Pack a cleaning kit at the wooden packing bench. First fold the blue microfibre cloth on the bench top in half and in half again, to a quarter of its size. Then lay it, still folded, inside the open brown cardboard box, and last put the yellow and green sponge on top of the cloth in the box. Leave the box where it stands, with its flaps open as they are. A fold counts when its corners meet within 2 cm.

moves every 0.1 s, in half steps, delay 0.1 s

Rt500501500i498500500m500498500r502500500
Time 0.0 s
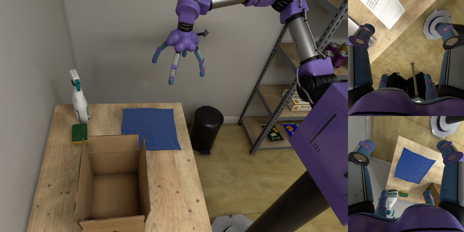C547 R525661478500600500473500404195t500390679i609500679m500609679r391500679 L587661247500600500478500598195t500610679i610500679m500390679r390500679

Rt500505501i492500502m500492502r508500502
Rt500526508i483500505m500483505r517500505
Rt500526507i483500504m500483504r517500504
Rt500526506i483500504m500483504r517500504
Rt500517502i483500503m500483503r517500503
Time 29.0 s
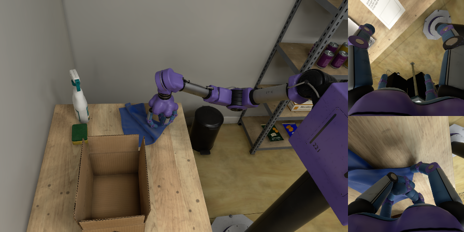C547 R514731454502600495540495409000t500520649i529500679m500477611r471500679 L588661247500600500478500598195t500610679i610500679m500390679r390500679

hold
Rr507500500
Rt500509490i493500500r507500500
Ri493499500r507500500
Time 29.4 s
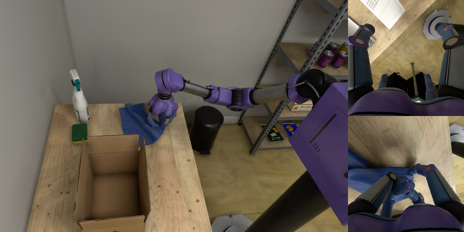C547 R513731454502600495540495409000t500519650i522501679m500476610r479500679 L588661247500600500478500598195t500610679i610500679m500390679r390500679

Rt500509489i493499500r507500500
Ri493500499r507500499
Rt500508489i493500499r507500499
Rt500508489i492500498r508500498
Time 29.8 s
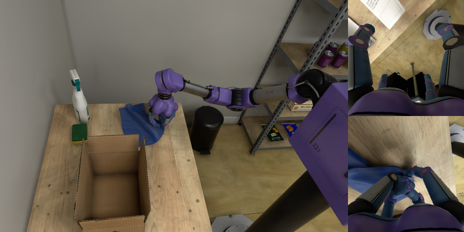C547 R514731454502600495540495409000t500520649i513500678m500477611r487500678 L588661247500600500478500598195t500610679i610500679m500390679r390500679

Ri492500498r508500498
Rt500508489
hold
hold
R485476492501486507500t500509490
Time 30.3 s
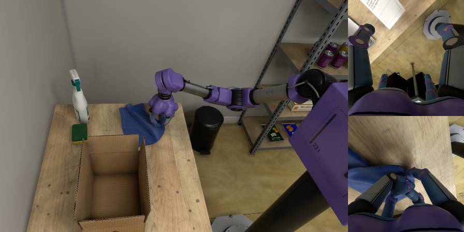C547 R514731454502600495540495409000t500519648i511500679m500476611r489500679 L588661247500600500478500598195t500610679i610500679m500390679r390500679

R469446485501472513500
R461434473499468517500t500508489
R460440466499468517500t500508489
R458452455501466516500
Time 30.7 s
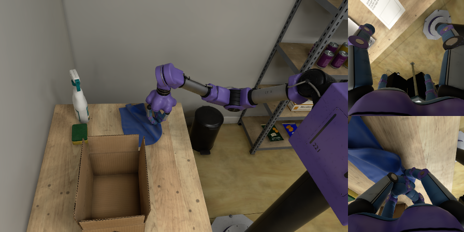C547 R506719449492600495559501419000t500520647i511501679m500477611r489500679 L588661247500600500478500598195t500610679i610500679m500390679r390500679

R454464447501466513500t500508488
R450480443503466509500t500508489
R447494443505466506500
R445512444508466500500t500509490
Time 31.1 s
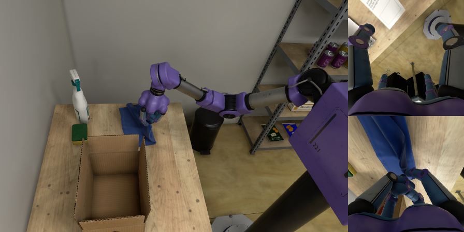C547 R495714437487599494578506437000t500519647i510501679m500476610r489500679 L587661247500600500478500598195t500610679i610500679m500390679r390500679

R448528450510468493500t500509491i495499497
R457540460510472490500t500509490
R470544471510476490500t500508489
R485546484506482492500t500508489
